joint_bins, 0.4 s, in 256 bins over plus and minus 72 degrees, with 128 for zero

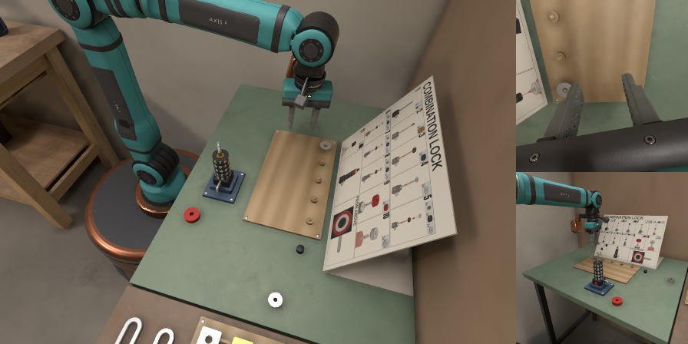R joints 22 -6 103 0 84 -103, 555 -198 140, -1 0 -100, -99 14 1, 44. Camera 406 -769 655, 4 63 -78, 100 -6 0

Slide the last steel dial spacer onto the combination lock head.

121 137 129 128 118 149 103
